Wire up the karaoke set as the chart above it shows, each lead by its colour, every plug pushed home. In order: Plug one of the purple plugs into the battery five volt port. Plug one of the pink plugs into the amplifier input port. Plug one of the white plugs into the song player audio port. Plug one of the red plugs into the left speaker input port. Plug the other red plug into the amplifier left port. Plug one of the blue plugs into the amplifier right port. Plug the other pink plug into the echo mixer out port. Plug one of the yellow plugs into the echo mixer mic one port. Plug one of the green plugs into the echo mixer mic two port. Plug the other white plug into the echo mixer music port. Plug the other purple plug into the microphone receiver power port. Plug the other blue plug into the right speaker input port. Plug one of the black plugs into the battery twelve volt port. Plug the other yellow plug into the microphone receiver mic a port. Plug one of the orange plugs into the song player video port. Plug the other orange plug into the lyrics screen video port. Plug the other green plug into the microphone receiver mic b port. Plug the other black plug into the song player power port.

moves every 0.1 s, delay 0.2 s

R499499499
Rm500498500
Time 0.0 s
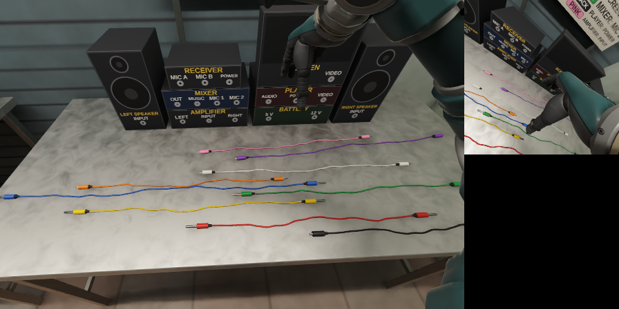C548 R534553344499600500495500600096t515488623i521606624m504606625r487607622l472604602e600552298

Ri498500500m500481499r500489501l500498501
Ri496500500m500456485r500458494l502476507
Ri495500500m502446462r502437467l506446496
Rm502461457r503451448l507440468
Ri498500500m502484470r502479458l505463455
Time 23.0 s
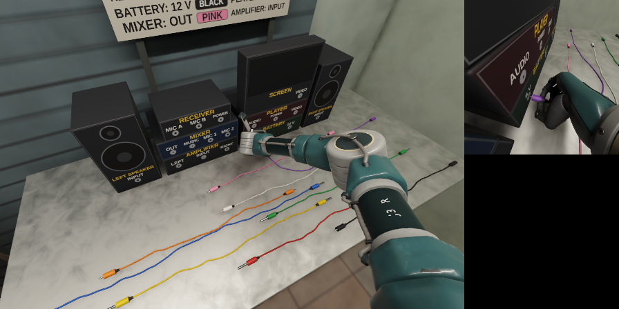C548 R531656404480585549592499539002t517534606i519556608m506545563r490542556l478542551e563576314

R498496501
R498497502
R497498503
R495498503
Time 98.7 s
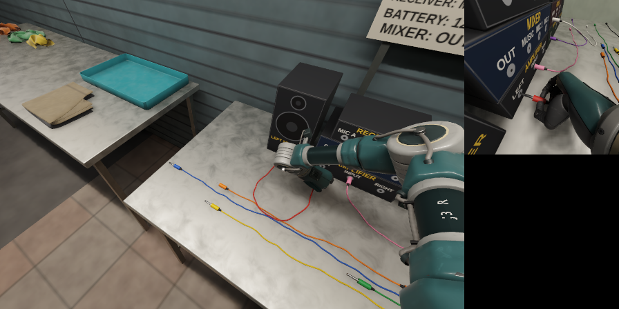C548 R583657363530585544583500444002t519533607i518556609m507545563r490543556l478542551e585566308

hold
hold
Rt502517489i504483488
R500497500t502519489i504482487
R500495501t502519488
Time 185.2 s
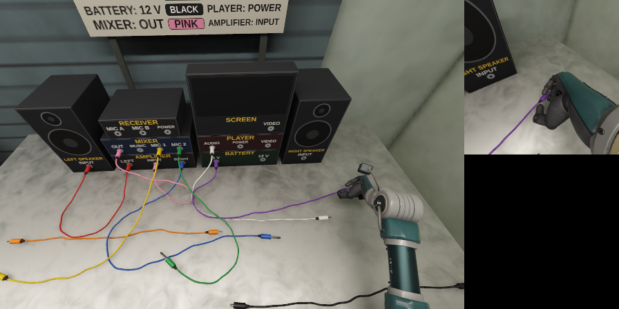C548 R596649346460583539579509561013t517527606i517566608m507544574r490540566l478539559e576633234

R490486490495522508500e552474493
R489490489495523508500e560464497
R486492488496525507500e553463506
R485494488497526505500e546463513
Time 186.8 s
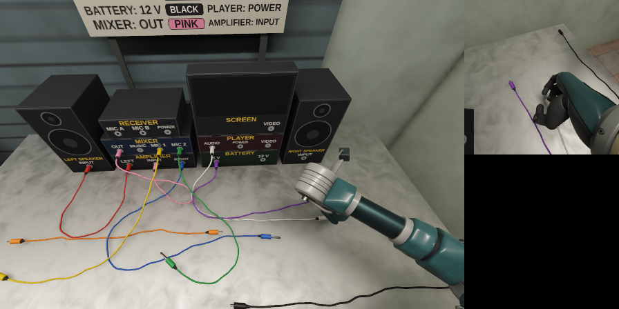C548 R577642330516582554575525439013t517527606i517566608m507544574r490540566l478539559e611591271

R492501494494516497500e488472535
R489502493493520496500e483475536
R487503493491523495500e477480536
R488504494491523494500e475488531
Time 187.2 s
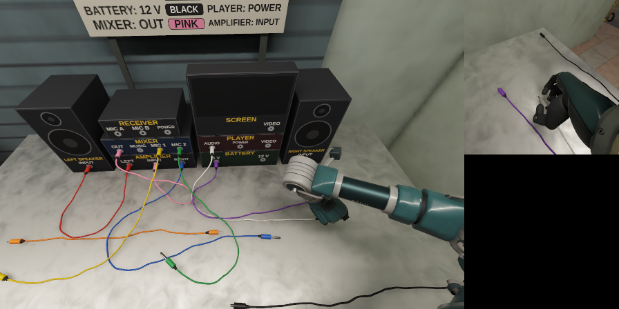C548 R575643327532585542560517421013t517527606i517566608m507544574r490540566l478539559e606579287

R489507495492522495500e478494523
R491512495494519497500e481500517
R493516497496515498500e485501512
R496516498499511499500e489500509
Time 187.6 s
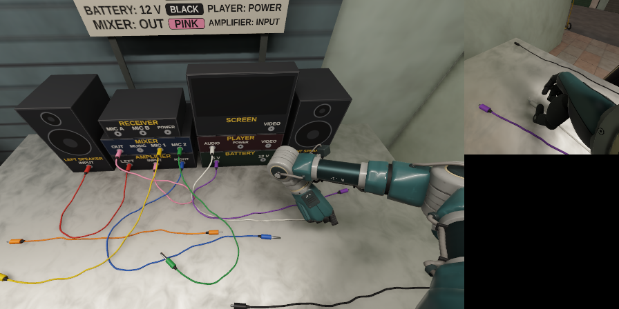C548 R571646324550585518531502405013t517527606i517566608m507544574r490540566l478539559e597576297

R498514499500507500500e492498507
R500508499e496498504
hold
R499499499500500500500
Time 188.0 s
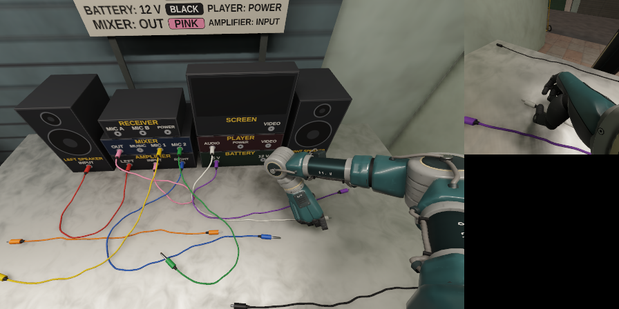C548 R570652323553584509516500401013t517527606i517566608m507544574r490540566l478539559e593575301

hold
R500501500
R503504501500501500500
R507508501500503500500e499499501
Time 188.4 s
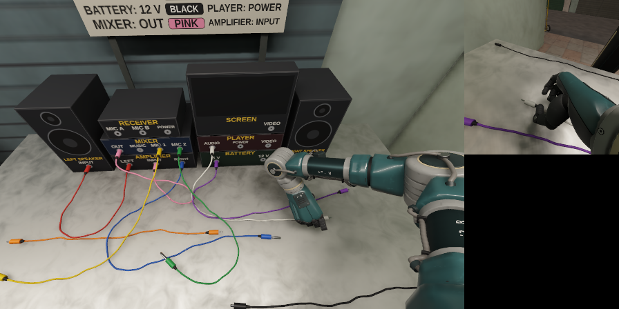C548 R570653324553584508516500401013t517527606i517566608m507544574r490540566l478539559e593575301

R510513502500505500500e498497502
R512515503501505500500e498501501
R509516501500504500500
R505515500
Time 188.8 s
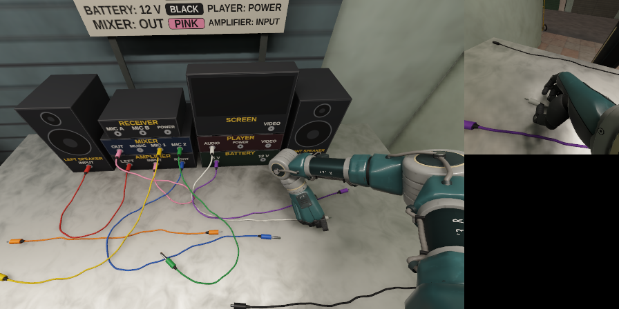C548 R575658325553584505510500401013t517527606i517566608m507544574r490540566l478539559e592575301

R501511500500501500500
R499506500
hold
Rt500500501
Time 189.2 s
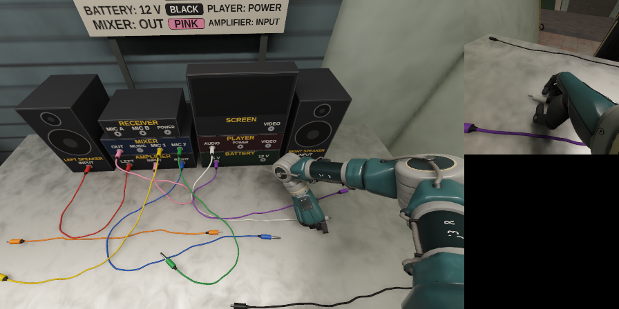C548 R576663325554584504508499400013t517527606i517566608m507544574r490540566l478539559e591578301

Rm499500501
hold
hold
hold
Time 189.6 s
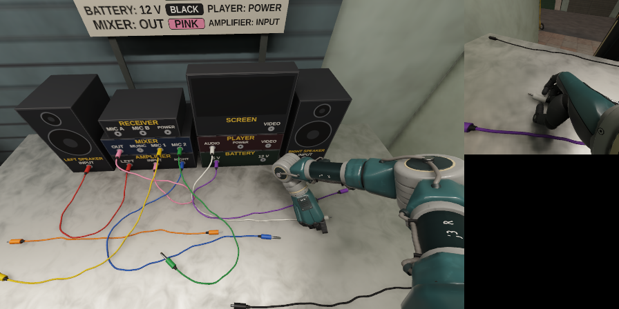C548 R576663325553585504508499400013t517528606i517566608m506544574r490540566l478539559e591578301

Rt500503500i500497500
Rt500505500i500495500
R500501499
Ri501495500
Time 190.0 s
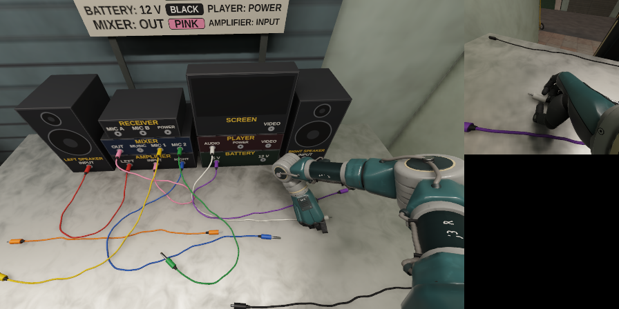C548 R576663325553585504508500400009t518530606i518564608m506544574r490540566l478539559e591578301

Ri501495500
Rt500501500i501495500
Rt500502500i500499500
Rt500501499i500497498
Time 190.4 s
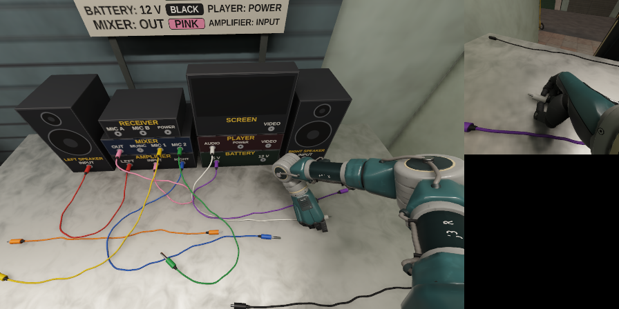C548 R576663326553585504508499400004t518533606i519559608m506543574r490540566l478539559e591578301

Rt500507496i501492495m501500497r500501498l501500498
Rt501512493i502487492r500500497
R499498499t501513493i502487493m500500497r500500497l501500497
R499494499t501511495i502489495m500500497r500500497
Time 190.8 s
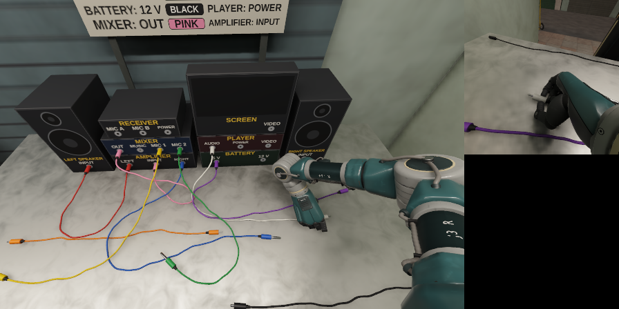C548 R576663325553585504508499400002t518534605i519557606m507543572r490540564l479539558e591578301

R499488498501499500500t501508496i500492496m500500497r500500497l501500498
R499482495501497500500t502504498i496496498m500500497r500500497l500500498
R500475492500494500500m500500497r500500497l500500498e509481499
R501466487500490500500m500500497l500500498e513470498
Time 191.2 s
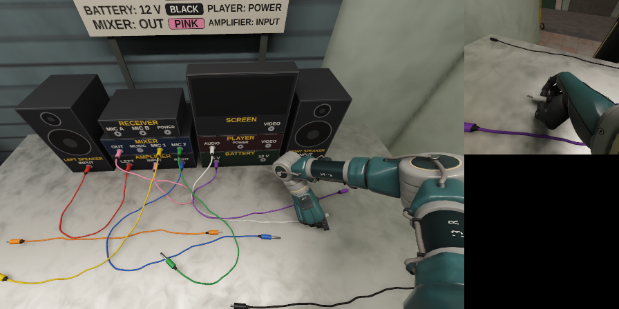C548 R576659325553585506510500401001t518534606i519558607m506544568r490540561l479539555e593575300

R501461482500487499500t500505497m500500497r500501497l500501498e516470494
R501462479500486499500t500507496i501493496l500501498e514471493
R501466480499487500500t501508495i502491495m500501498e513473492
R501473483499489500500t501510495i502490495r499501499l500501499e512481491
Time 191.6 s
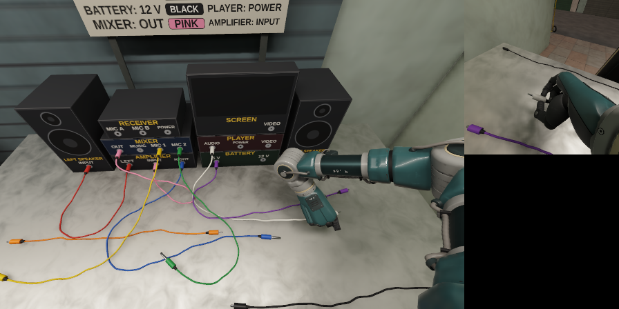C548 R576644318551584516528501404002t518534606i518558607m506544564r490541557l479540552e599563298

R501481487499491499500t501511494i502489494m500501499e510489492
R500490492t501509495i502490495r500501499l500501499
Rt500504498i501495498r500501499
R499500499500500500500r500502499
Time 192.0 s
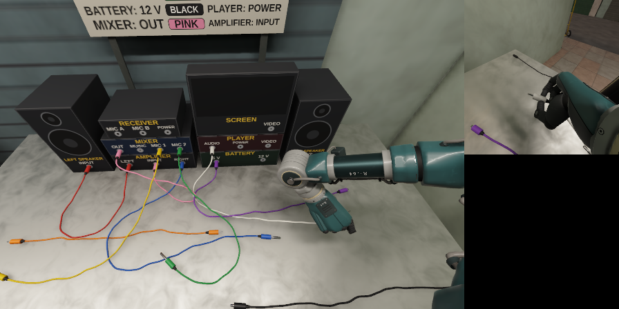C548 R577635313549585521541500409002t518535605i519557607m506545563r490542556l478541551e603557295

hold
hold
R499499499
hold
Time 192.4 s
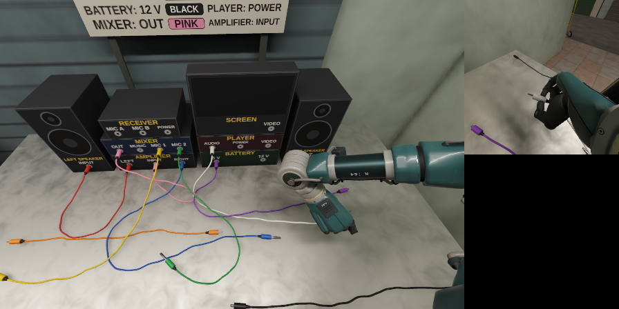C548 R577635313549585521541500409002t518534606i519558608m506545563r490543555l478542551e603557295

hold
B502501505
B506506517
B511512533
B515518548
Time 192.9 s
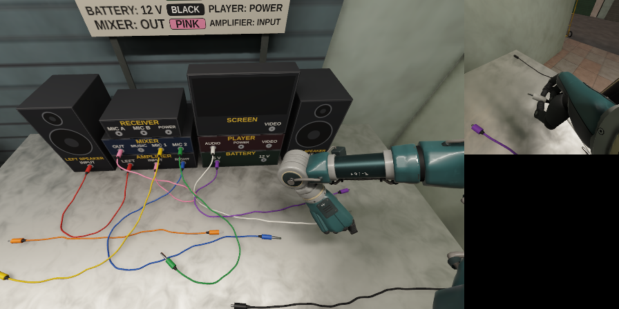C548 R577635314549585522541500409002t518534606i519558608m506545563r490543555l478542551e602557296

B519522560
B521525567
B521526569
B520525566
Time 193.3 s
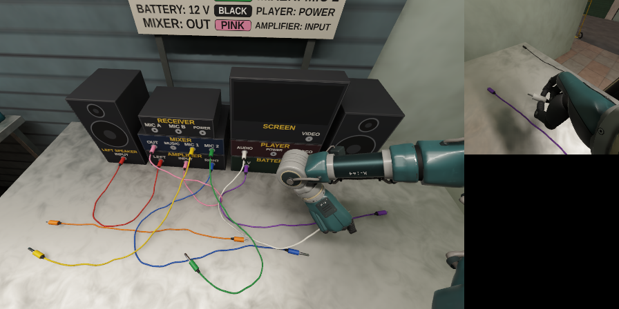C548 R576635313549585521541500409002t518534606i519558608m506545563r490543555l478542551e602557296

B518522559
B515517548
B511512535
B506506519
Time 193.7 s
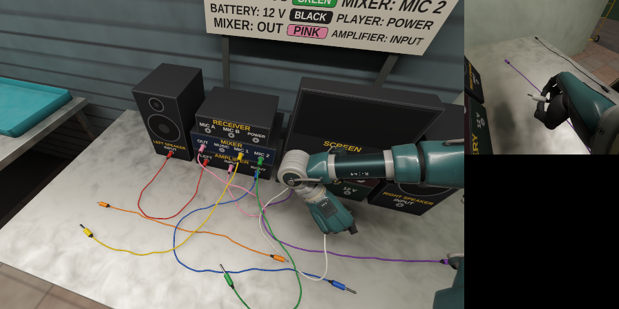C548 R577635313549585521541499409002t518534606i519558608m506545563r490543555l478542551e604556294

hold
hold
hold
hold
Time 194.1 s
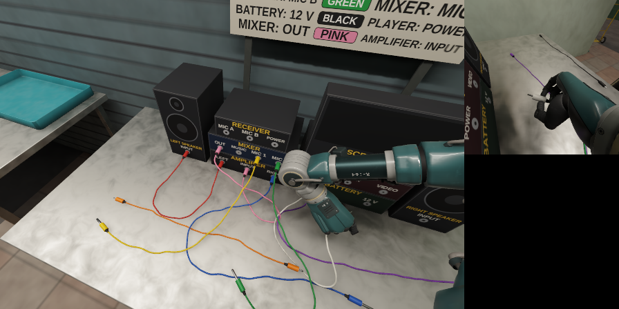C548 R577635313549585521540500409002t518534606i519558608m506545563r490543555l478542551e604556295

hold
hold
hold
hold
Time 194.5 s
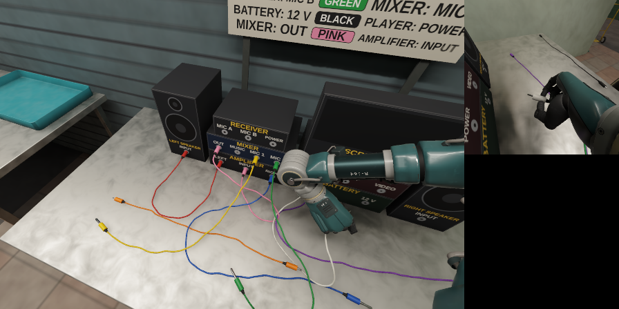C548 R577635313549585521541500409002t518534606i519558608m506545563r490543555l478542551e603556295

R489499500500498500500
R478499501500495500500
R467498501500493500500e476495521
R460497502500491500500e467490527
R450496505500488500500i501494496e457493530
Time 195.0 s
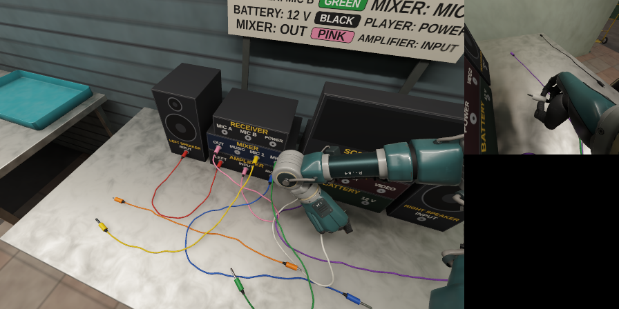C548 R571635314548585523545499411002t518534606i519558608m506545563r490543555l478542551e597556301

R444496507500487500500
R442497509500486500500t500504498i501495497
R443498512500486501500
R444497518500486501500
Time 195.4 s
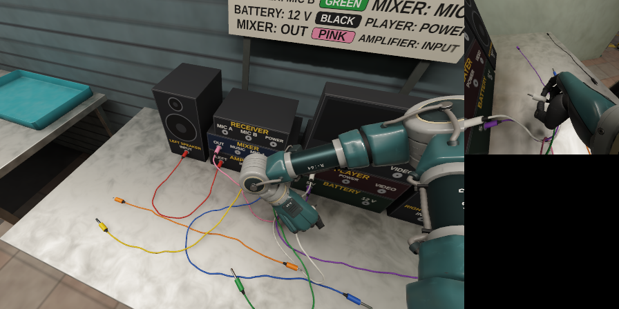C548 R549633317543585532560499420002t518534606i518558607m506545563r490543555l478542551e577555313

R446496524500486500500
R449497528500485500500
R452499531500485501500i501494497
R455500534500486501500t501506497i502492497
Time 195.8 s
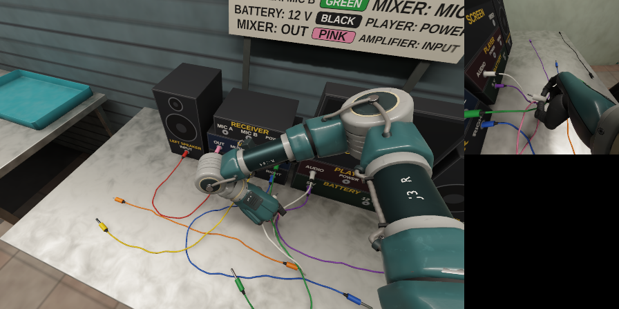C548 R525632326535585540576499435002t518534606i518558607m506545563r490543555l478542551e556556319

R458500538500486500500t501508496i502491496
R467502543500487500500t501509495i502490494
R478504546501488501500t501511494i501489493
R492507542501490501500t502512493i502487492e480492499
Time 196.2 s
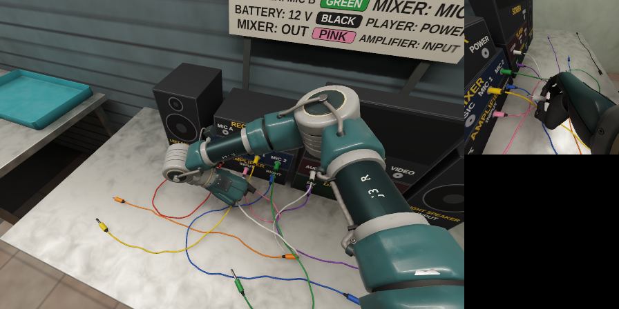C548 R506633342526585545588499452002t517534605i520558607m506545563r490543555l478542551e539557319

R502508534501493500500
R506506524501495500500t502514493i503486493
R506505514
R503502507500498500500t502512494i503487494
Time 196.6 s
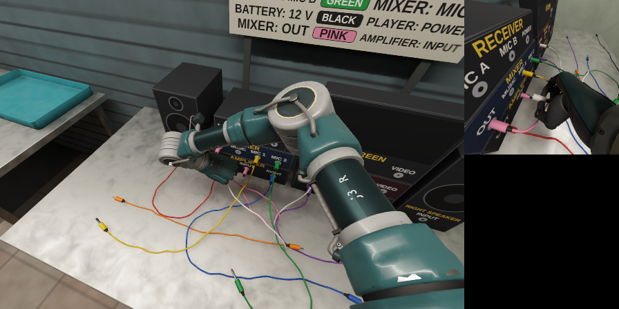C548 R503635359520585548593499463001t518535605i518557607m506545563r490543555l478542551e534555318

R501500502500499500500t501508497i502492496
Rt501506498i501493497
hold
hold
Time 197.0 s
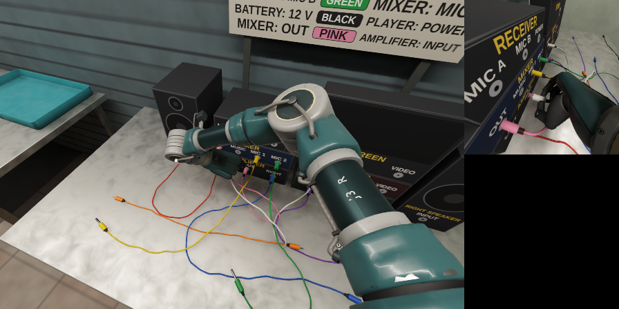C548 R504636362519586548594499465002t517534606i519557608m506545563r490543555l478542551e534556318

hold
R500499498
hold
hold
hold
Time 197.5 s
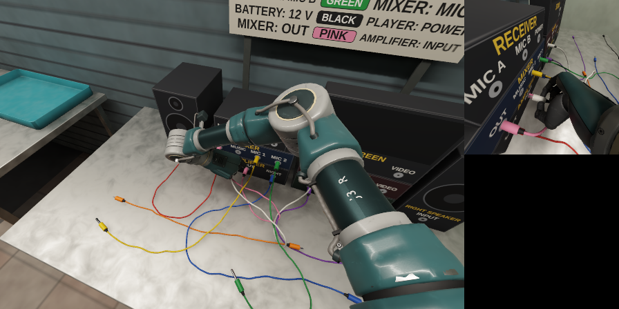C548 R505636362519585548594499465002t517534606i518557608m506545563r490543555l478542551e534555318

R500499500500501500500
R501500502500502500500
R501500504501503500500
R502500506501504500500e499511500
R502500505501504500500e500513500
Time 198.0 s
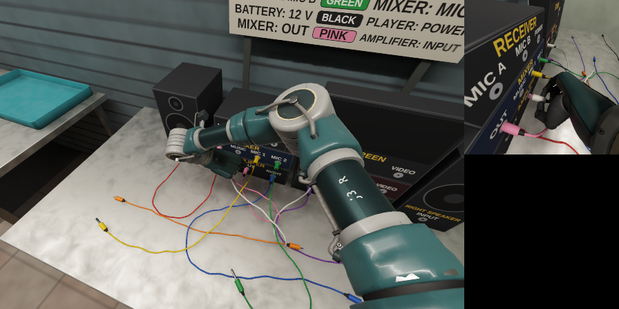C548 R505636363520585548593499463002t517534606i518557608m506545563r490543555l478542551e534556318

R501501504e501509499
R501500504501501500500e498506500
R501500503
R501498503
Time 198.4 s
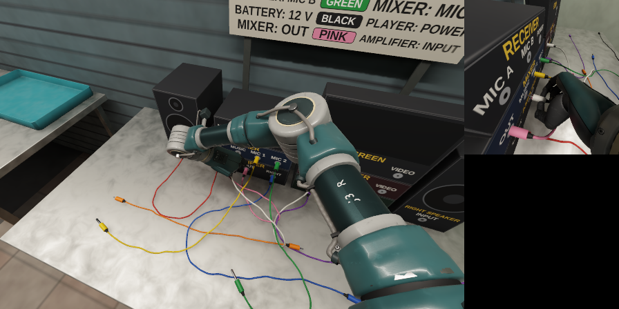C548 R506637365522585548591500459002t517534606i518557608m506545563r490543555l478542551e534560318

R501498502500500500500
R500499501
Rt502509495i502492495
Rt502510495i502490495
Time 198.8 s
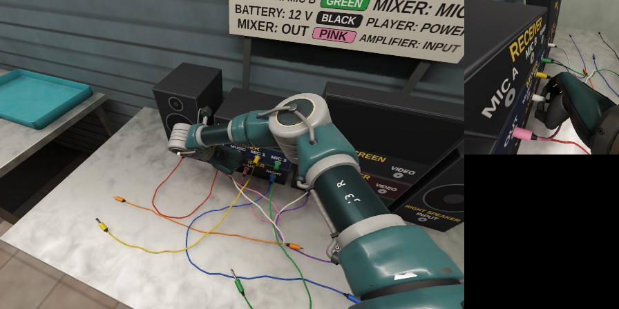C548 R506637367522585548591500459002t517534606i518557608m506545563r490543555l478542551e534560318

Rt502512494i502489494
Rt502513493i502488493
Rt502515492i503486492
R498499495i503486491
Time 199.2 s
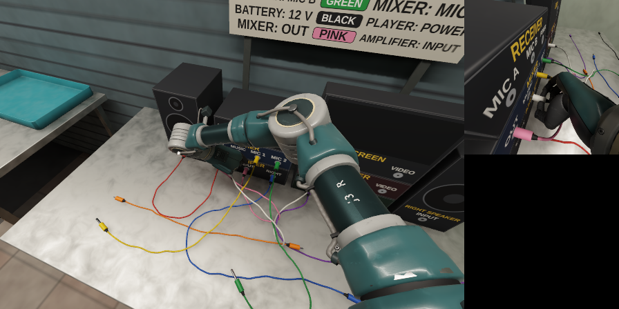C548 R506637367522585548591500459002t517534606i518557608m506545563r490543555l478542551e534560318

R496499490
R496499491t502510495i502489494
Rt501506497i501494497
hold
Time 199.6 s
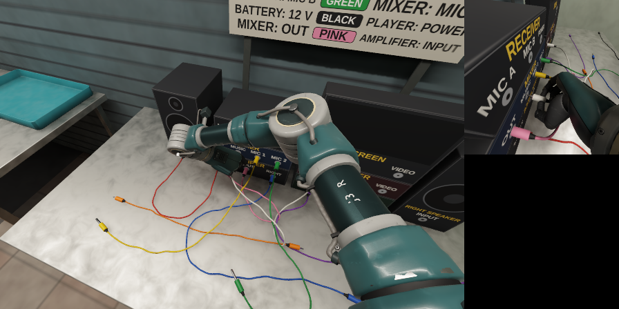C548 R506637364522585548591500459002t517535606i519557608m506545563r490543555l478542551e534560318

hold
R501502500
R501503500
R502502502
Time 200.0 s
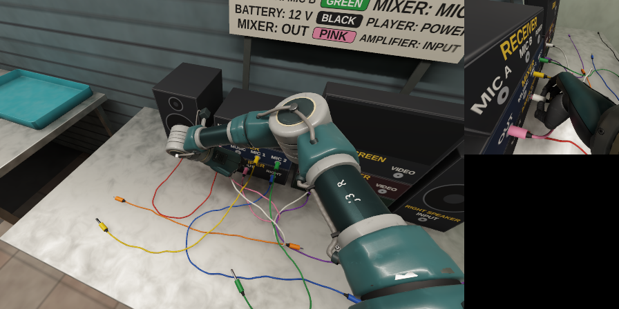C548 R505637364522585548591500459002t518534606i519558608m506545563r490543555l478542551e534560318

R502500503
R501500503
R500500502
R500499501
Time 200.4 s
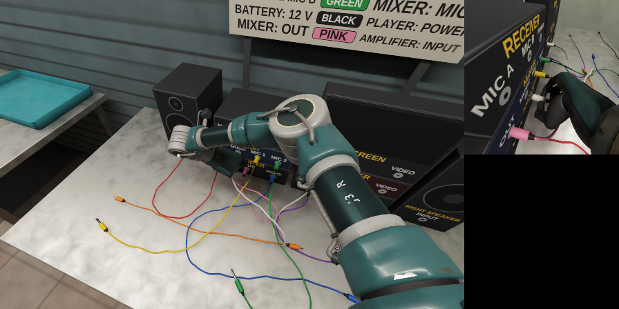C548 R506638366522585548591500459002t518534606i519558608m506545563r490543555l478542551e535560318

R500499500
hold
hold
R500498500t501507497i501492496
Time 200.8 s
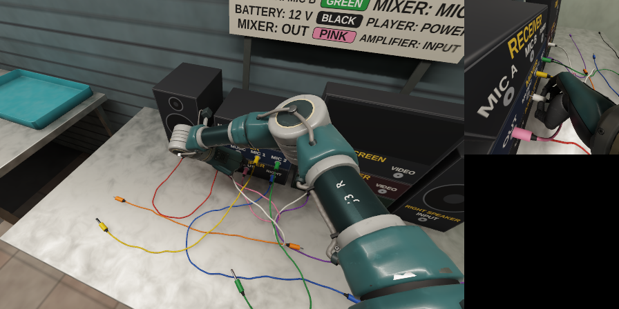C548 R507638366522585548591500459002t517534606i519558608m506545563r490543555l478542551e534561318

R501496500
R501496501t502509496i502491495
R501498502t502511495i502489494
R501499503t503512494i503487493
